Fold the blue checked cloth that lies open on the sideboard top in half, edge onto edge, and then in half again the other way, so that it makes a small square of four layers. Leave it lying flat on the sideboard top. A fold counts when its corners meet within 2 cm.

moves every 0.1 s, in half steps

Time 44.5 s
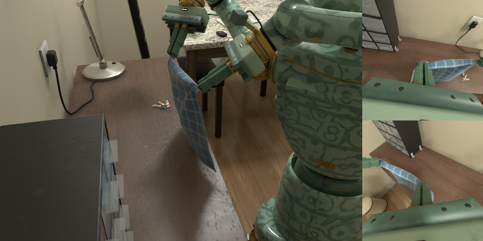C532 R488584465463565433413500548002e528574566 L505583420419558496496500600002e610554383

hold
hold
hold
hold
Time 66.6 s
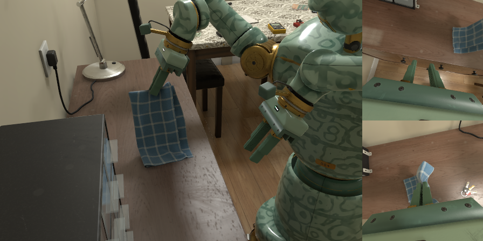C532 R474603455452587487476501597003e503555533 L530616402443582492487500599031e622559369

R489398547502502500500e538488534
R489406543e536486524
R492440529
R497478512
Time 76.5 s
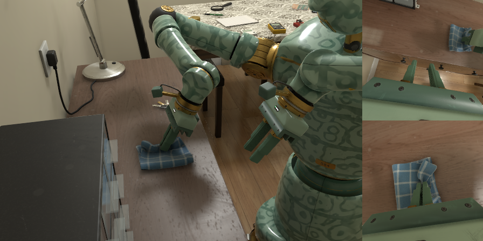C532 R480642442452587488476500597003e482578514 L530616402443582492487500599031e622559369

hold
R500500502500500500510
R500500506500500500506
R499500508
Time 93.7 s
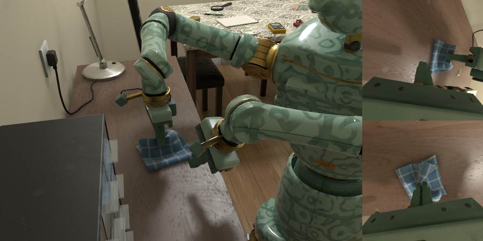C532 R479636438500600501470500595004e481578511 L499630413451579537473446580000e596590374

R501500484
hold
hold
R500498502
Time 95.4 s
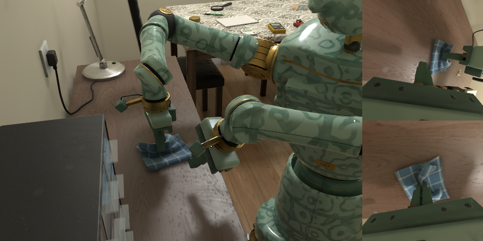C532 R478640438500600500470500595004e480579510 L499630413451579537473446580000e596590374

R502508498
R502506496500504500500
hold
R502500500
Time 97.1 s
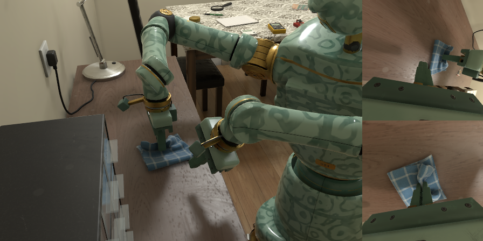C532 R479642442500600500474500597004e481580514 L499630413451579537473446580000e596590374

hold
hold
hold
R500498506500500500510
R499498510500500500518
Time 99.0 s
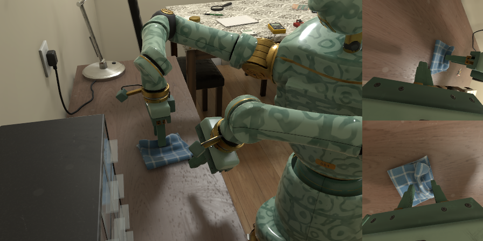C532 R478636446500600500474500597043e481581518 L499630413451579537473446580000e596590374

R502464524
R502468534
R502482526
hold
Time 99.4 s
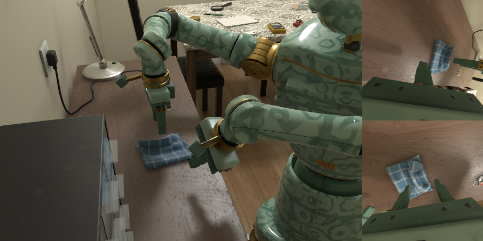C532 R478630451500600499474501597060e483582523 L499630413451579537473446580000e596590374

hold
hold
R500498502500472502500
R500500504500444502500
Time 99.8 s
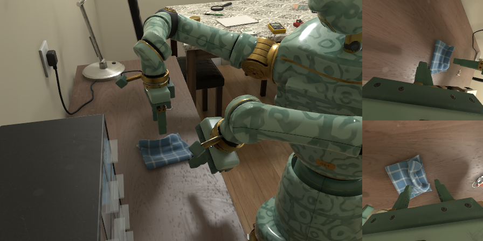C532 R478630451500600500467500594060e483582523 L499630413451579537473446580000e596590374

R500502504500432500500
R500502504500432500500e496516500
R500502502500432500500
R500502502500432500500
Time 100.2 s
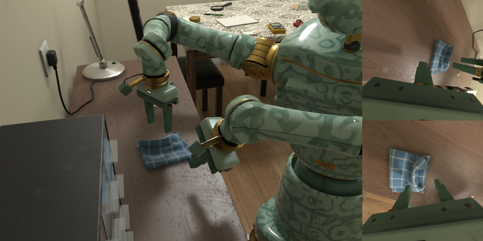C532 R478631452500600500425500566060e482585524 L499630413451579537473446580000e596590374

R500502502500434500500
R500502504500434500500
R500502504500432500500
R500502502500432500500e496516500
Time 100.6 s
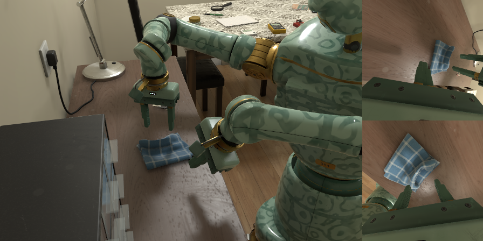C532 R477631452500600500402500521060e482586524 L499630413451579537473446580000e596590374

R500502502500432500500
R500502504500432500500
R500500504498432500500
R500502502500438500500
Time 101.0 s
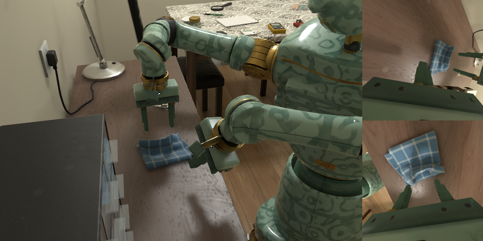C532 R477632453500600499404499471060e482589524 L499630413451579537473446580000e596590374

R500502502500460500500
hold
hold
hold
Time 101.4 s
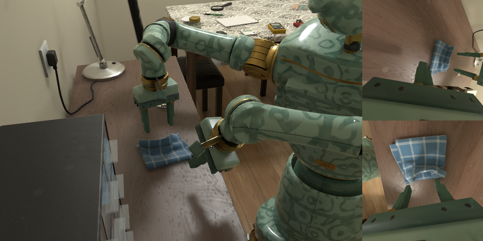C532 R477632453500600499411499455060e482589525 L499630413451579537473446580000e596590374

R498516500500498500505
R496532502502496500500
R496534502
R500526500
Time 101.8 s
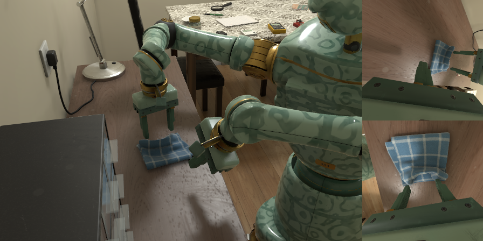C532 R476638453500600500412500453065e481591525 L499630413451579537473446580000e596590374

R502520500
R502514498
R502510498
R502508498
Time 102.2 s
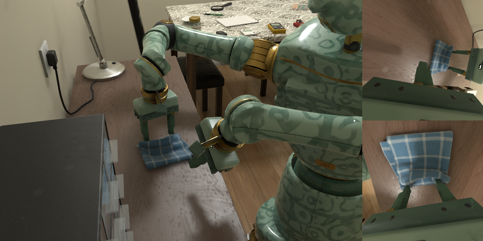C532 R476641452500600500412500453065e481592524 L499630413451579537473446580000e596590374

hold
hold
hold
R500502502
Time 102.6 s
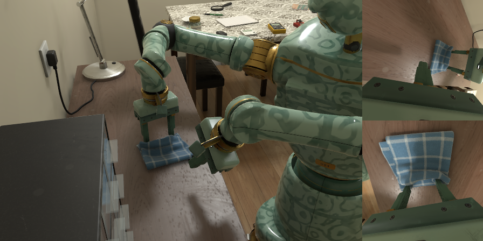C532 R477642452500600500412500453065e481592524 L499630413451579537473446580000e596590374

R500506502
R502508502
R502506502
R502504502500500500505
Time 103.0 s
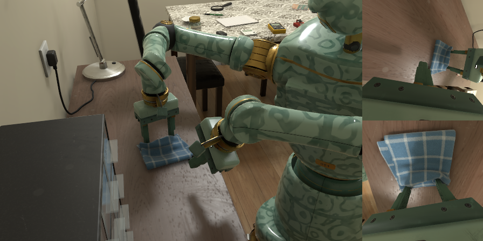C532 R477643452500600500412500453066e481592525 L499630413451579537473446580000e596590374

hold
R500500500
R500498500
R500498500500500500507
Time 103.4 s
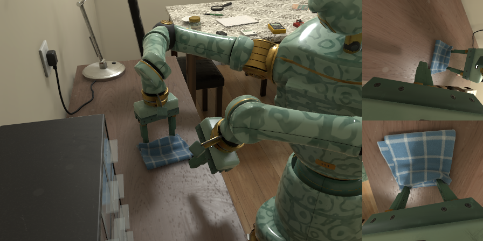C532 R477643452500600500412500453076e481592524 L499630413451579537473446580000e596590374

R500500502
R500502502
hold
R502502500500500498506
hold
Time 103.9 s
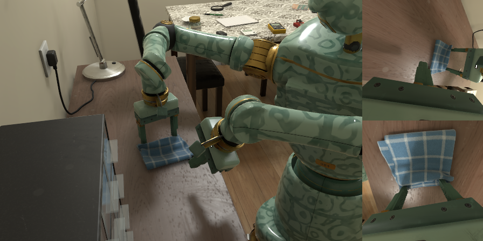C532 R477643452500600500412500453082e481592525 L499630413451579537473446580000e596590374

R500502500500500500500
hold
R500502502500500500506
hold
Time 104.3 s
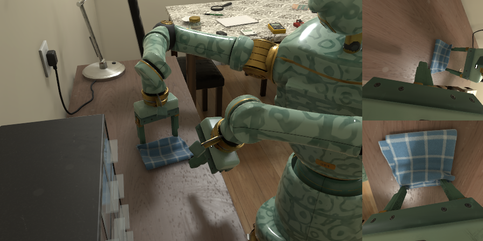C532 R477643452500600499412500453087e481592525 L499630413451579537473446580000e596590374

hold
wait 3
R502502500502500500506
hold
R500502502502502498511
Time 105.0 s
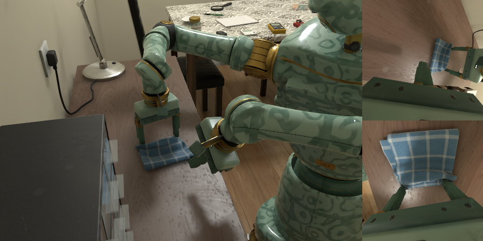C532 R477643452500600500412500453098e481592525 L499630413451579537473446580000e596590374

hold
R500502502502500500505
hold
R500502500500500498505
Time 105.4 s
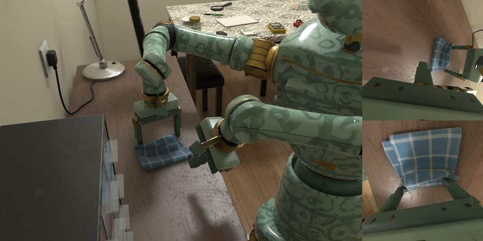C532 R477643452499600500412500453108e481592524 L499630413451579537473446580000e596590374

hold
hold
hold
R502488502
R502474502502502500500
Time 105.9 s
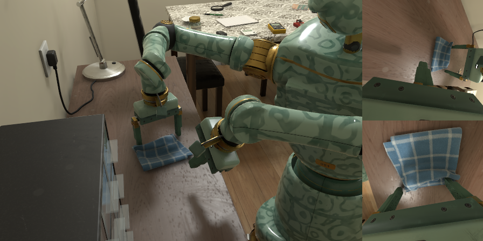C532 R477642452500600500411500453108e481592525 L499630413451579537473446580000e596590374

R500460500502514500500
R500454500500528500492
R498464502500534500500
R494478506500536500500
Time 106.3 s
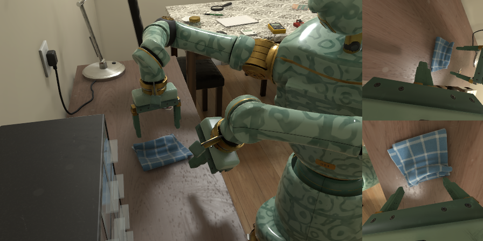C532 R476634452500600500405500469100e482588524 L499630413451579537473446580000e596590374

R492490507500536500500
R492496507500536500500
R492496507500536500500
R493498509500536500500
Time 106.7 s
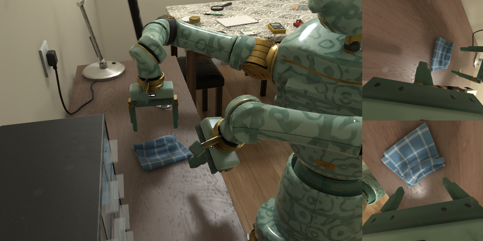C532 R475633454500600500400500493100e482588525 L499630413451579537473446580000e596590374

R492498507500536500500
R494498506500536500500 L500498502498502500500
R494498506500536500500 L491498515492506507500
R493498509500536500500e500506504 L482498527489510513500
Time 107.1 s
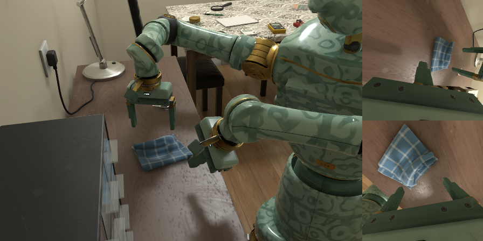C532 R473633455501600500403501523100e483588526 L498630414451579537476447581000e595590375

R491498509500536500500e500506502 L476498534487512517500
R492498507500536500500e500504502 L476500534485512519500
R492498507500536500500 L478500534485512517500
R493498509500536500500 L478496534485512517500
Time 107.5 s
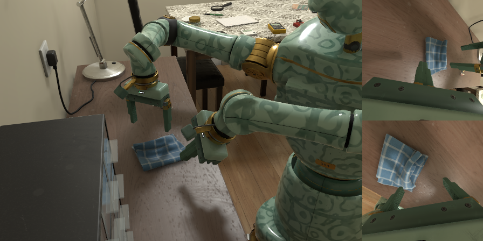C532 R471633456501600499413501549100e483589527 L493630421444576533490454588000e592590378

R493500509502536500500 L476498534485512517500
R492498507502536500500 L476498534485512519500
R492498507500534500500 L478498532487512519500
R494498506500534502500 L478498534485514517500
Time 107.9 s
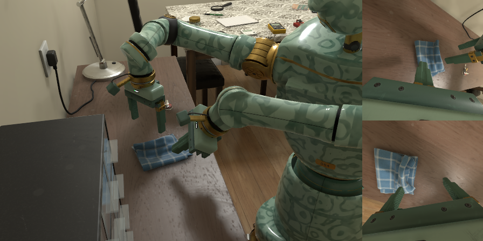C532 R469633458501600500429501570100e483589528 L488630428437571531503463593000e589590382

R494498506500536502500 L476498534485514517500
R492498507500536500500 L476500534487512517500
R494504504502536500500 L478514530493506511500
R500510502504532502500 L480524527
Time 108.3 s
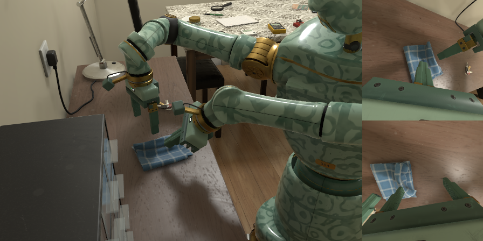C532 R467633459501600500450500587100e483588529 L483631435432567530514472595000e585591387

R502508500502520502500 L487518515
L496506506
hold
hold
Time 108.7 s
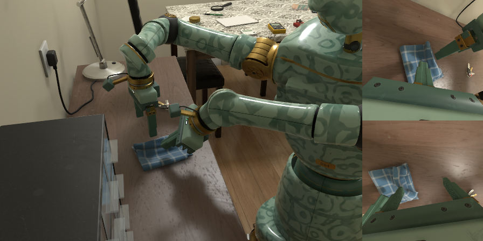C532 R468634459500600501458499591100e483588528 L481634437432567530514472595000e584593390

R498512498500498502500 L500508500
R494526496e496510494 L500518500498500502500
R496530496502500502500e496512498 L500520500
R500524498 L502516500
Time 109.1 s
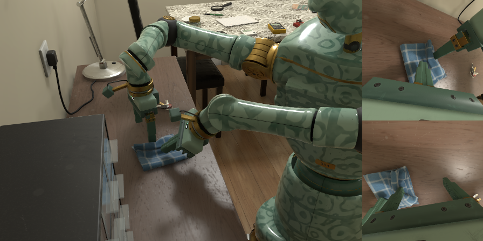C532 R467639458499600502458498591100e483589528 L481638437432567529514473595000e584595390

R504518500 L502512500
R502512500 L502510500
R500506500
hold
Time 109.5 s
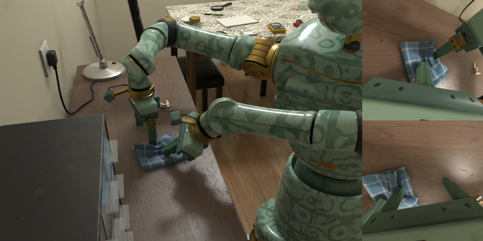C532 R467642458499600502458498591100e483590528 L481639437432567529514473595000e583596390

R502498500
hold
L500500502
R500504500 L500506502502500500500
R500508500498500500500 L502510500
R502508500 L502508500
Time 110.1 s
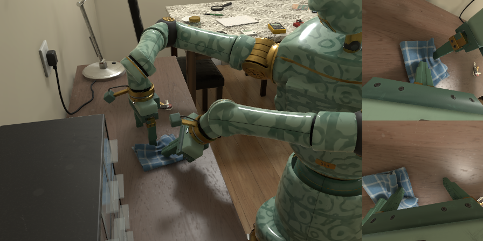C532 R467643458499600501458498591100e483591528 L481641437432567530514472595000e583597389

R502504502 L502504500500500498500
R500504502 L502506500
hold
R500502504 L500504500
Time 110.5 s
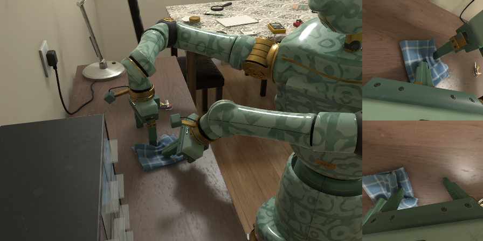C532 R467643458499600500458499591100e483591528 L481641437432567530514472595000e583597390

R499504508
R497504510
R495502510
R495502510
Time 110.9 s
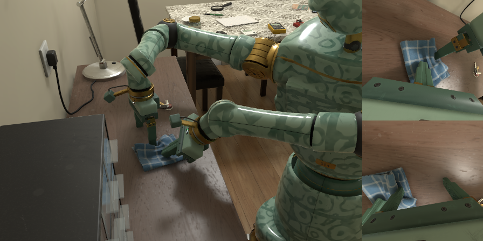C532 R466643459499600500458500591100e483592530 L481641437432567530514472595000e583597390

R495502510 L502502500
R497502510
R497502510
R495502510 L500504502
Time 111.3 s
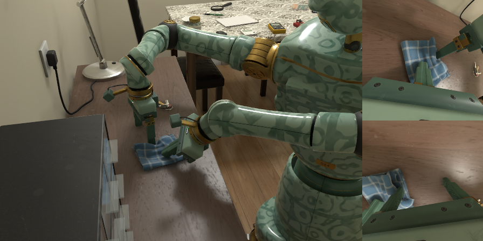C532 R465643461499600500458500591101e484594531 L481641437432567530514472595000e583597390

R495504510
L502504500
hold
hold
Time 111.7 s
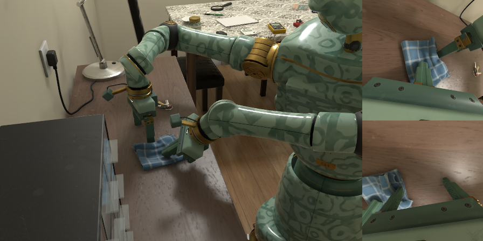C532 R465643462499600500458500591101e484595532 L481641437432567530514472595000e583597390

R498502506
R497504510506500502500
R495504512
R495504512
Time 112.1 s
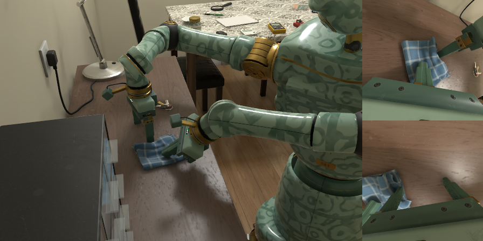C532 R464643463499600501458499591101e484595532 L481641437432567530514472595000e583597390

R495504512
R495504512
R495504512
R495504512
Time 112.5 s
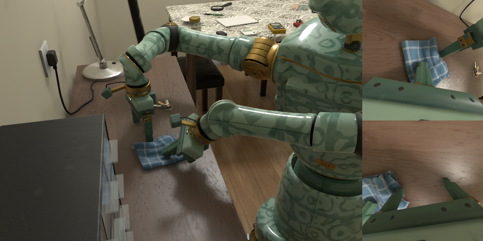C532 R463643465499600501458498591100e484597533 L481641437432567530514472595000e583597390

R497504510
hold
hold
hold
R500492502
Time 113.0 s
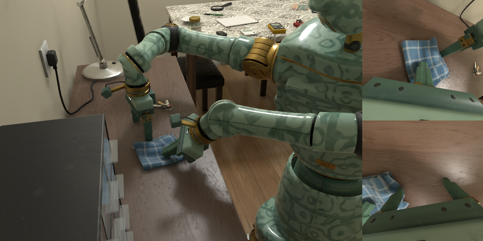C532 R463644466499600502458498591100e485597534 L481641437432567530514472595000e583597390

R500480502
R506468506
R515462509
R521458515
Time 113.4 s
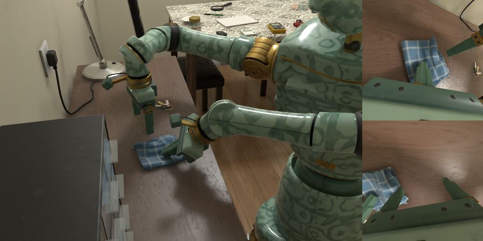C532 R465637468499600502458497591100e485597535 L481641437432567530514472595000e583597389

R521460515
R515476509
R506492504
hold
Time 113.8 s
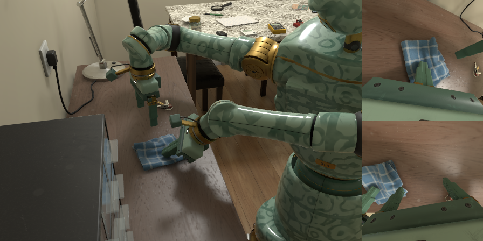C532 R467633470499600503458497591100e486598536 L481641437432567530514472595000e583597390

hold
R474500478500500498500
R449504455498500498500
R449516453
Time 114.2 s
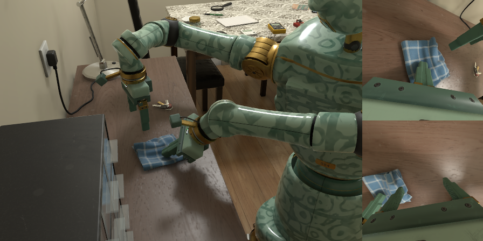C532 R462633465500600502458498591100e484591531 L481641437432567530514472595000e583597390

R462522468
R479516483
hold
hold
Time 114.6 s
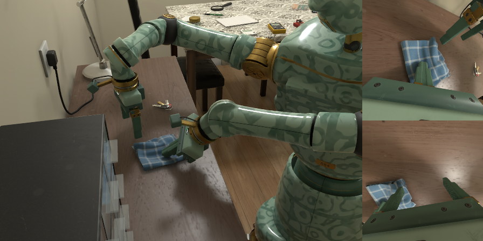C532 R457636460500600502458498591100e483588527 L481641437432567530514472595000e583597390

hold
R500512494498502500500
R501522490
R501524492
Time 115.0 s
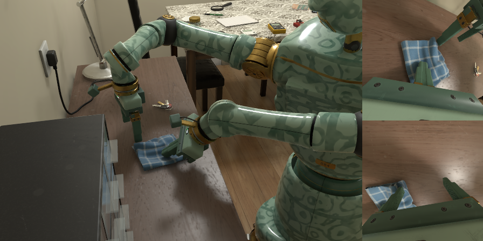C532 R457639459500600501458499591100e482588526 L481641437432567530514472595000e583597390

R502518494
R502512496e498508500
R502506496e498508498
R502504500
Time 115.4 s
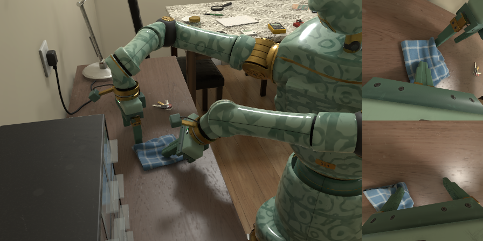C532 R457642458500600501458499591100e482589526 L481641437432567530514472595000e583597389

R502502500
hold
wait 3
R500504500
R500508500502498502500 L500502500498500498500
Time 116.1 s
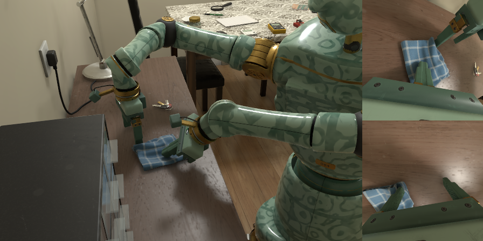C532 R457642458500600501458499591100e482590526 L481641437432567530514472595000e583597389

R500508500
R500506502 L502504500
R498504504 L502504500500500500500
R494504506
